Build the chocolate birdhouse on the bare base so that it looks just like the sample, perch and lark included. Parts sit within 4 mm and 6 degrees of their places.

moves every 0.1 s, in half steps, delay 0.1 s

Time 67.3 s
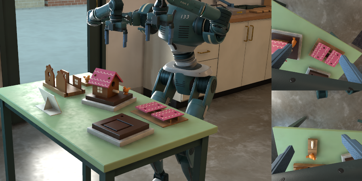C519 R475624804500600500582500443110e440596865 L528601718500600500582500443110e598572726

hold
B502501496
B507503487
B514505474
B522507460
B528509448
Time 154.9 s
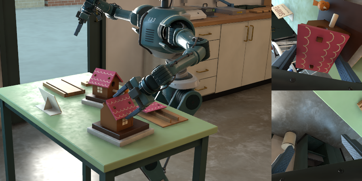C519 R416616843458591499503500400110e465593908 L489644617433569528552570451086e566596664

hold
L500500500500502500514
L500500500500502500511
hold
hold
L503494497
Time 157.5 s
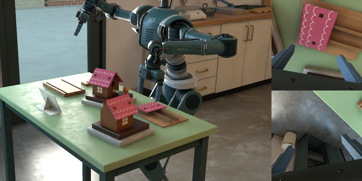C519 R416616843458591499503500400110e465593908 L518655678494600502564505424099e597594677

L517546539495504487500
L510534522
L504522511499502497500
L500512504
hold
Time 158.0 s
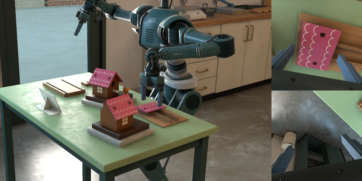C519 R416616843458591499503500400110e465593908 L521663684500600499563499422099e594594675

hold
hold
L501512498
L501522498
L501524498
L500516500
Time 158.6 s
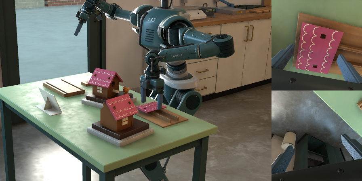C519 R416616843458591499503500400110e465593908 L521667683501600499563499422099e593594674

hold
hold
hold
L500500500502500501492
hold
hold
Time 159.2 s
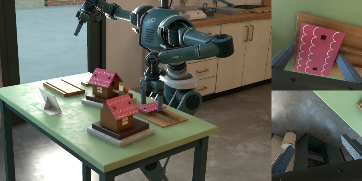C519 R416616843458591499503500400110e465593908 L521668683500600500563500422090e593594674

L500500500500500500492
hold
L500500500500500500492
hold
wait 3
L497486497499500497500
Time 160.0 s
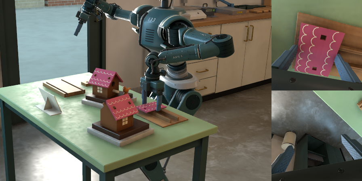C519 R416616843458591499503500400110e465593908 L521668683500600500563500422086e593594674

L494470493497498497500
L483454479494498493500
L470444464489498490500
L455438449485498484500
L445438442482496481500
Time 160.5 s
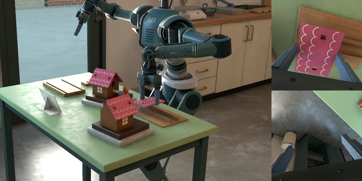C519 R416616843458591499503500400110e465593908 L517657678506600495564492423086e585595670

L437440436479496479500
L434444434478496481500
L437452440480496482500
L447460449481496484500
Re501500498 L460472462484498488500e437492493
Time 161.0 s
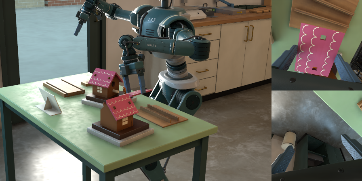C519 R416616843458591499503500400110e465593908 L500643662524595478563468429086e560596663

L471478473489498490500
L470478470489498490500
L459474461486498487500
L446468446482496483500e420458507
L436464433478496481500e407440514
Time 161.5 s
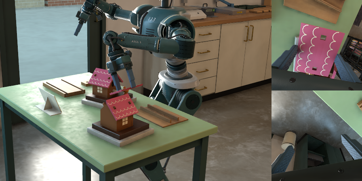C519 R416616843458591499503500400110e465593908 L490637653534588468560453435086e544591663

L438470425476496480500e406444523
L446486426476496480500e410458529
L463510432479498484500e429480525
L481528441485500489500e453502516
L495536454490500493500
